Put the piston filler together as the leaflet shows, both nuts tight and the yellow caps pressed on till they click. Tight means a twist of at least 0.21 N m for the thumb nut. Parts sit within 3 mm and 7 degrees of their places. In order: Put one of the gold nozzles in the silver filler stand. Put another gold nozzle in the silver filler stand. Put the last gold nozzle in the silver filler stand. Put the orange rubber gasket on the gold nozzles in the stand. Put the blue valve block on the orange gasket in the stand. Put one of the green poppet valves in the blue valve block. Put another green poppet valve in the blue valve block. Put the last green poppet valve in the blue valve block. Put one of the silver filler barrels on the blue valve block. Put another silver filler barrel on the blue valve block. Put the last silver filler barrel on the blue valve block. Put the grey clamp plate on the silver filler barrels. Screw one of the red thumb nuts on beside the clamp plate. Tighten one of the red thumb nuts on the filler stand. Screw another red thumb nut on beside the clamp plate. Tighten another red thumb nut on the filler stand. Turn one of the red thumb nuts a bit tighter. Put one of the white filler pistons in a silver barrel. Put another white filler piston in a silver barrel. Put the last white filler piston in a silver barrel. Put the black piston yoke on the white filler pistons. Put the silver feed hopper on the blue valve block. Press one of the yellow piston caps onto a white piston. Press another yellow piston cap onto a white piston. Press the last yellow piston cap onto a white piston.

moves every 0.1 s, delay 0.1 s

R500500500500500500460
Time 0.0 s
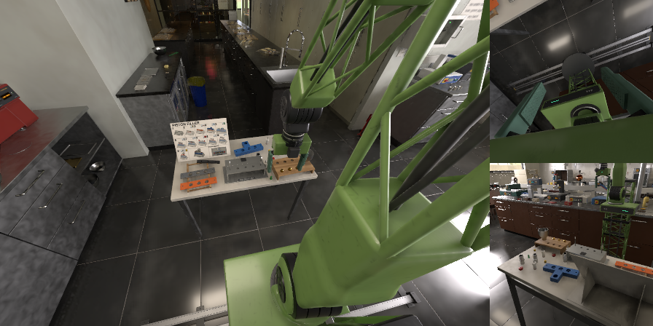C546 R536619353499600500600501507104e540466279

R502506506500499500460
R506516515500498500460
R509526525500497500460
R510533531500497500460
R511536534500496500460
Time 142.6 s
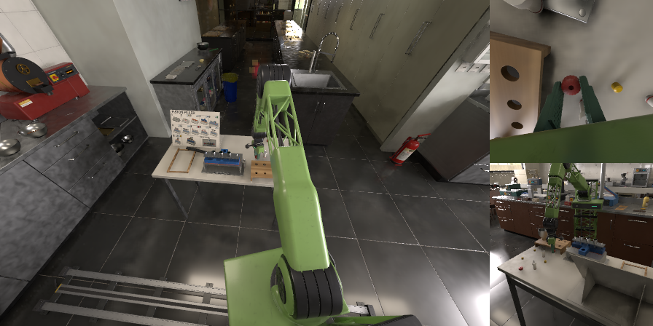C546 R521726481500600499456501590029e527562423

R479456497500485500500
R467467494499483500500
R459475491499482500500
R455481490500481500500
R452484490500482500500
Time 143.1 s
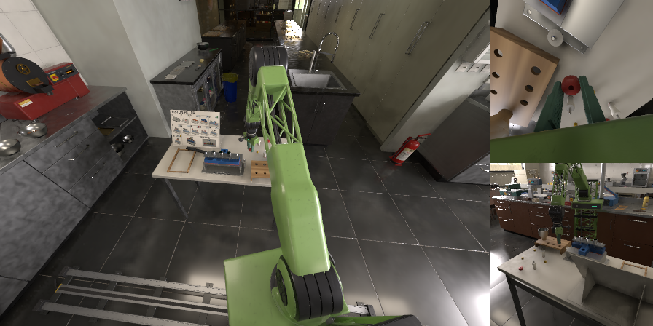C546 R504708478500600499430501571029e515548414

R449486490500482500500
R447486489500482500500
R447485488500482500500
R448485489499482501500
R449486490499483501500
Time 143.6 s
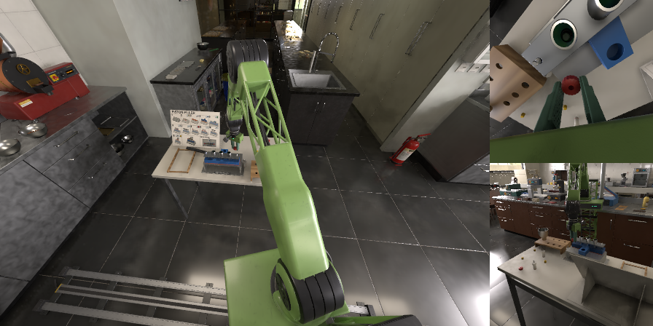C546 R475700471501600499410501544029e497543406

R448485490500483500500
R447485490500482500500
R449484491500482500500
R451486493500482501500
R451489492500482501500
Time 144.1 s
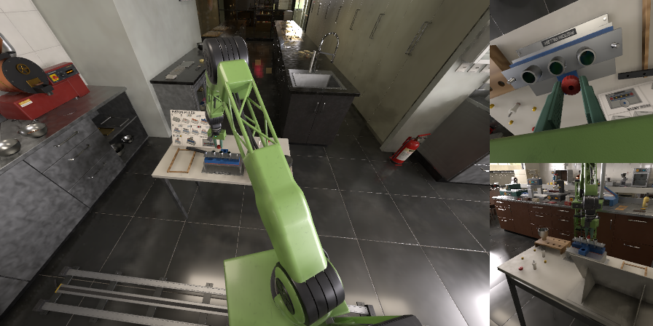C546 R447692466501600499401501511029e480541398

R455496493500483500500
R462504493500483500500
R473511494500487501500
R487516496500493501500
R496515498500497500500
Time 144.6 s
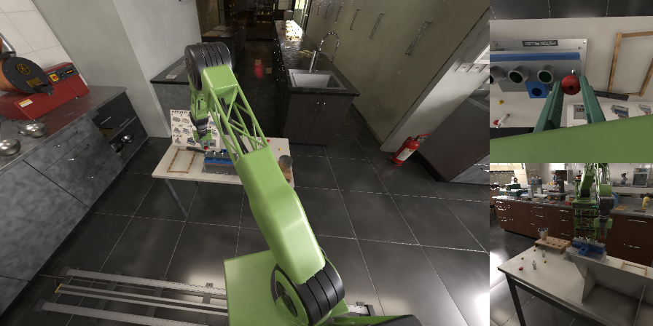C546 R430695463501600500401501485029e469545395

R500508499
hold
hold
hold
hold
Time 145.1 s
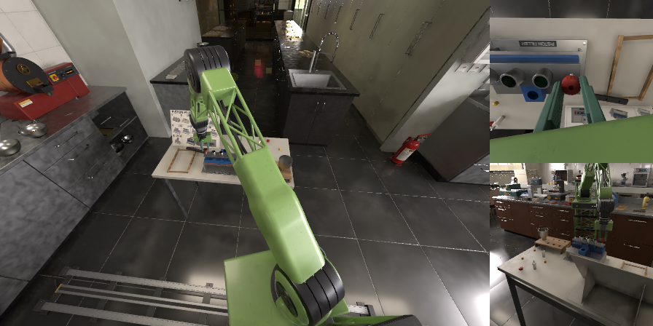C546 R430697462501600500401501485029e468547396

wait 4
R500502500
R499504500
R499506500
R499506500
R499507500
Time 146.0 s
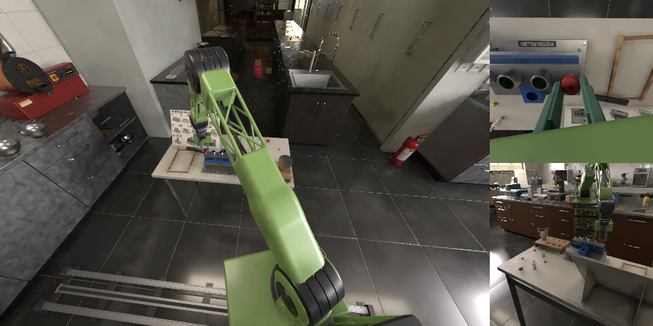C546 R430698462501600500401501485029e468548396

R499507500
R499507500
R500506500
R500506500
R499506500
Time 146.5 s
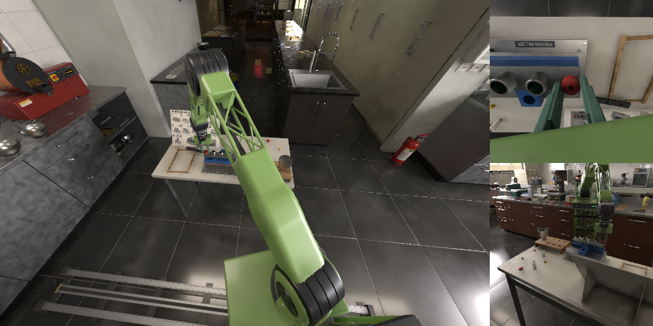C546 R429702462501600500401501485029e467550398

R499507499
R500500500
hold
hold
hold
